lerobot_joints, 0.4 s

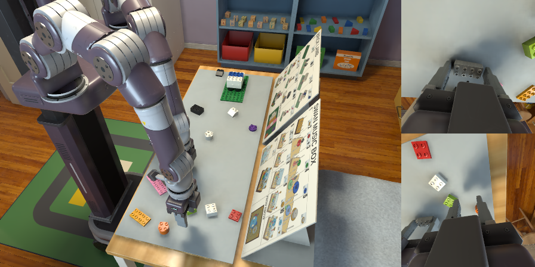R joints 21 51 37 77 0 14 -15, 422 -326 83, 0 0 -100, -9 -100 0, 40. L joints -48 69 28 62 0 22 41, 352 -137 32, 0 0 -100, -13 -99 0, 78. Torso joints 821. Base. Camera 639 -757 873, -24 67 -70, 96 27 -6
{"right_j1.pos": 20.6, "right_j2.pos": 50.6, "right_j3.pos": 37.4, "right_j4.pos": 77.5, "right_j5.pos": -0.1, "right_j6.pos": 14.3, "right_j7.pos": -15.4, "right_grip.pos": 42, "left_j1.pos": -48.3, "left_j2.pos": 68.7, "left_j3.pos": 27.6, "left_j4.pos": 61.7, "left_j5.pos": -0.4, "left_j6.pos": 21.8, "left_j7.pos": 41.0, "left_grip.pos": 83, "t1.pos": 820.8, "forward.pos": 0.0, "left.pos": 0.0, "turn_left.pos": 0.0}

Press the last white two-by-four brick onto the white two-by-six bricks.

{"right_j1.pos": 20.6, "right_j2.pos": 50.6, "right_j3.pos": 37.4, "right_j4.pos": 77.4, "right_j5.pos": -0.1, "right_j6.pos": 14.3, "right_j7.pos": -15.4, "right_grip.pos": 42, "left_j1.pos": -48.2, "left_j2.pos": 68.8, "left_j3.pos": 27.5, "left_j4.pos": 61.6, "left_j5.pos": -0.4, "left_j6.pos": 22.1, "left_j7.pos": 41.0, "left_grip.pos": 56, "t1.pos": 820.8, "forward.pos": 0.0, "left.pos": -0.2, "turn_left.pos": 0.0}
